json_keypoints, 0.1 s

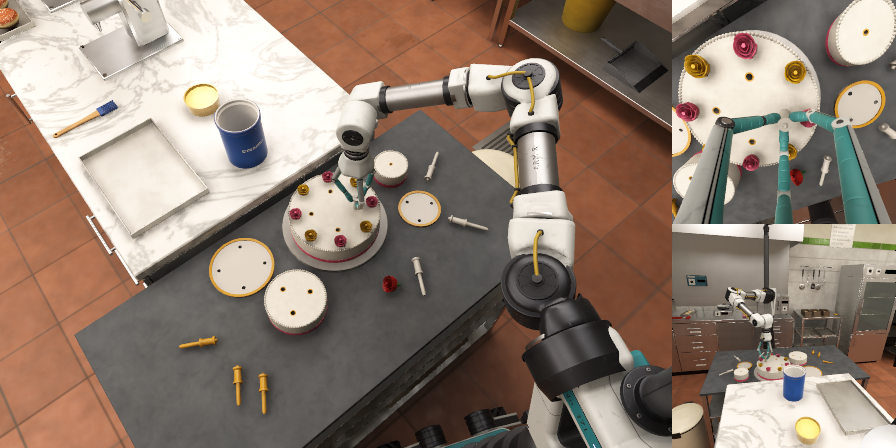R 170 -697 114, 0 0 -100, -83 55 0, 14, tips 0 -12 200, 13 8 200, -11 6 200. Base. Camera 398 22 1258, -12 -50 -86, -96 28 -3
{"arm": {"points": [170.0, -696.8, 234.3, 184.0, -706.6, 114.3, 155.5, -687.7, 114.4], "thumb": [0.0, -12.5, 199.6], "index": [13.3, 7.8, 199.8], "middle": [-11.0, 6.3, 199.8]}, "base": [0.0, 0.0, 0.000]}

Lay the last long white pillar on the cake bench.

{"arm": {"points": [170.3, -696.9, 244.5, 178.4, -702.7, 124.5, 161.8, -691.7, 124.5], "thumb": [0.0, -6.4, 197.7], "index": [4.1, 2.1, 196.8], "middle": [-3.5, 1.8, 196.8]}, "base": [0.2, 0.0, 0.000]}
